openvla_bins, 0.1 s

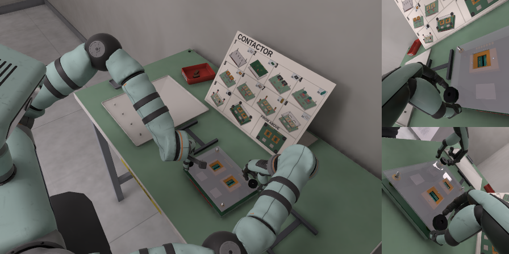R 183 164 866, 0 71 71, -66 -53 53, 22, tips 13 15 104, 12 64 105, 6 36 62. L -6 109 923, 0 71 70, -26 68 -69, 22, tips 13 -15 105, 12 -64 106, 5 -36 62. Base. Camera 1647, 0 -71 -70

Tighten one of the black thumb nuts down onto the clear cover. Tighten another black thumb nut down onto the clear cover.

128 128 128 128 128 128 48 128 128 128 128 128 128 128 128 128 128 128 128 128 128 128 43 128 128 128 128 129 128 128 128 128 128 128 128
